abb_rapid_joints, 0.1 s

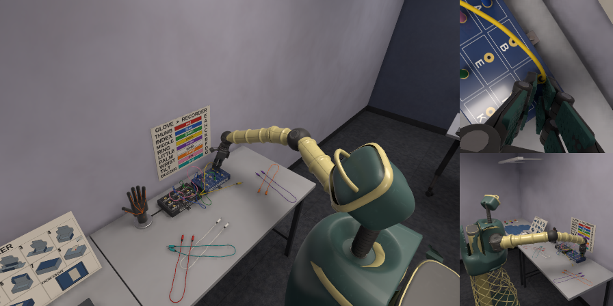R joints 101 29 42 52 -41 -52 -39, 1026 -358 71, 22 21 -95, 68 -74 -1, 11. Torso joints 655. Base. Camera -9 565 1152, 58 -58 -58, -70 -72 3
MoveAbsJ [101.4,29.3,42.4,51.9,-41.2,-51.6,-38.7], vmax, fine, tool0;
g_MoveTo 10.8;
Set_torso [655.3];
Set_base [0.0,0.0,0.0];

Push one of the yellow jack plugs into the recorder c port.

MoveAbsJ [100.6,28.9,42.2,51.2,-41.1,-51.5,-38.9], vmax, fine, tool0;
g_MoveTo 0.0;
